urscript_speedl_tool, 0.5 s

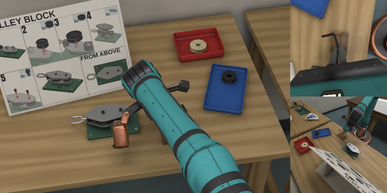R 19 971 783, 34 93 15, 40 0 -92, 4. Base. Camera 1877, -5 74 67, 100 6 0

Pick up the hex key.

speedl(in_tool([0.006, -0.057, -0.059, 0.13, 1.11, -1.08]), a=5)
rq_move(255)
set_base([0.000, 0.000, 0.000])
